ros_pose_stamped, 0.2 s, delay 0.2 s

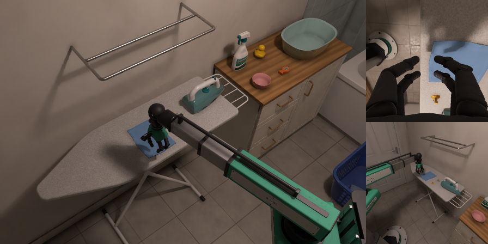R 663 -392 133, 0 0 -100, 76 -65 0, 29, tips 18 -22 146, 18 23 146, -18 23 146, -18 -23 146. Camera 471 579 1487, 5 -64 -76, -99 -12 3
pose: {position: {x: 0.6626, y: -0.3917, z: 0.1329}, orientation: {x: -0.908, y: -0.419, z: 0.000, w: 0.003}}
gripper: {position: 0.0290}
thumb: {thumb_x: 0.0184, thumb_y: -0.0224, thumb_z: 0.1464}
index: {index_x: 0.0184, index_y: 0.0226, index_z: 0.1464}
middle: {middle_x: -0.0184, middle_y: 0.0226, middle_z: 0.1464}
ring: {ring_x: -0.0184, ring_y: -0.0225, ring_z: 0.1465}

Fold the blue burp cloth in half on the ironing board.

pose: {position: {x: 0.6499, y: -0.4206, z: 0.1331}, orientation: {x: -0.930, y: -0.368, z: 0.000, w: 0.000}}
gripper: {position: 0.0293}
thumb: {thumb_x: 0.0184, thumb_y: -0.0226, thumb_z: 0.1464}
index: {index_x: 0.0184, index_y: 0.0229, index_z: 0.1465}
middle: {middle_x: -0.0184, middle_y: 0.0229, middle_z: 0.1465}
ring: {ring_x: -0.0184, ring_y: -0.0229, ring_z: 0.1465}
